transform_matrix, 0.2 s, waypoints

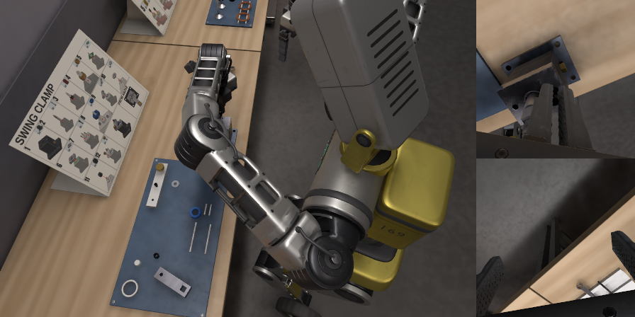R 309 -360 234, 0 0 -100, 25 97 0, 110. L 444 -123 130, 0 0 -100, -36 -93 0, 8. Base. Camera 108 393 898, 24 -44 -87, -90 -44 -2
right matrix: -0.968 0.252 -0.001 0.309 0.252 0.968 0.002 -0.360 0.002 0.002 -1.000 0.234; gripper: 0.110
left matrix: 0.935 -0.356 0.001 0.444 -0.356 -0.935 0.002 -0.123 0.000 -0.002 -1.000 0.130; gripper: 0.008
base: 0.000 0.000 0.000

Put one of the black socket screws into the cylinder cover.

right matrix: -0.968 0.252 -0.003 0.308 0.252 0.968 0.002 -0.361 0.003 0.001 -1.000 0.234
left matrix: 0.931 -0.366 0.001 0.443 -0.366 -0.931 0.002 -0.123 0.001 -0.002 -1.000 0.114; gripper: 0.000
